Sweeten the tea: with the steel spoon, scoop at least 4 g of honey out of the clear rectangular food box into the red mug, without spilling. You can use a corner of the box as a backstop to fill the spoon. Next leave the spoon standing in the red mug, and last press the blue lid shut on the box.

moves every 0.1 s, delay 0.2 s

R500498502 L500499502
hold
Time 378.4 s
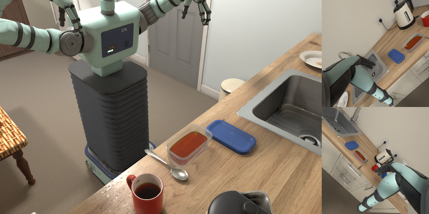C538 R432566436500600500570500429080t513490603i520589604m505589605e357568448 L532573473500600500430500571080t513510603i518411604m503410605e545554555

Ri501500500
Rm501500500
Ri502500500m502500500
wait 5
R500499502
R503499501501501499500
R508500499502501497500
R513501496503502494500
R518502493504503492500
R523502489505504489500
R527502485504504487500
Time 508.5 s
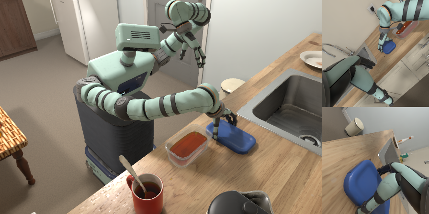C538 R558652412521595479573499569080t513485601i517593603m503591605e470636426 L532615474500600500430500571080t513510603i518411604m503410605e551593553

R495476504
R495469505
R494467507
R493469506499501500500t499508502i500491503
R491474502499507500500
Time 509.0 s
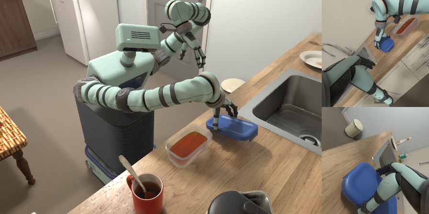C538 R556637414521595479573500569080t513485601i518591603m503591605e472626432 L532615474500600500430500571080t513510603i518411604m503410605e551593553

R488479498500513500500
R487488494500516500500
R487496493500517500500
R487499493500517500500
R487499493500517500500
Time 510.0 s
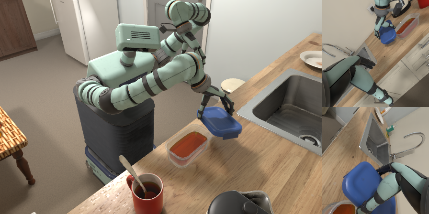C538 R544630406504595471599500514080t513485601i518592603m503591605e457624421 L532615474500600500430500571080t513510603i518411604m503410605e551593553

R489499493500517500500t499505501e496504497
R489499493500517500500t499504501i500493503m500495501
R490500492500518501500t499506502i500491503m500494501
R489499493500518501500t499508502i500490503
R488498494499517500500i500492502
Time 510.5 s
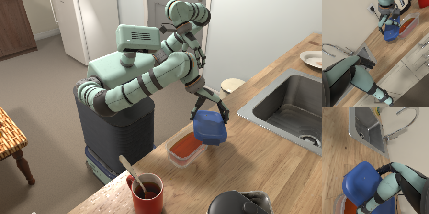C538 R538631402495596471599500483080t513485601i518591603m503591605e453624419 L532615474500600500430500571080t513510603i518411604m503410605e551593553

R489499493499517500500t499507501i500495501m500496500
R489500493500517500500t499505501i500496501m500497500
R489499493500518500500t499504500i500497501
R489499492500518500500t499506502i500495502m500496501
R489499492500517500500t499512503i500493502m500494501
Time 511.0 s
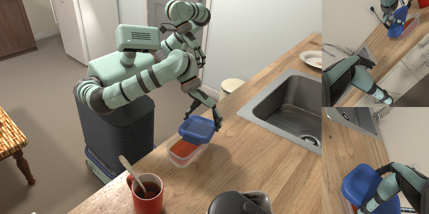C538 R532631397485596475585500448080t513484600i518590604m503591605e451621419 L532615474500600500430500571080t513510603i518411604m503410605e551593553

R489499493500516501500t499517504i499490503m500493501
R491498495500513501500i499488503
R494498497499509500500t499514503m500491501
R497498499499505500500t499512502i500488503
Rt499511502
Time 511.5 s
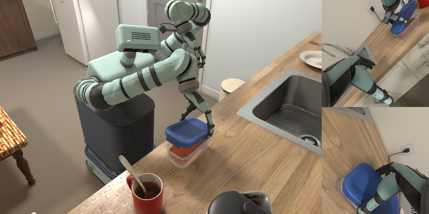C538 R527632394479595479571500429080t513487602i518592603m503592605e451618421 L532615474500600500430500571080t513510603i518411604m503410605e551593553

R499499501
Rt499512503i500487504m501491501
Rt499513503m501490501
Rt499514503
R499497501502500497500m500491501
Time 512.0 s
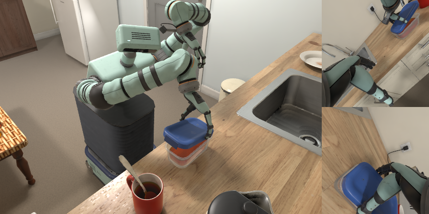C538 R527632394478595479570500428080t513486601i518591603m504591605e451618421 L532615474500600500430500571080t513510603i518411604m503410605e551593553

R499495500504500495500t499514503i499488503m500492501
R498493499504500493500
R498493499505500492500t499512503i499489503
R498493500505499492500
R498492500505499492500
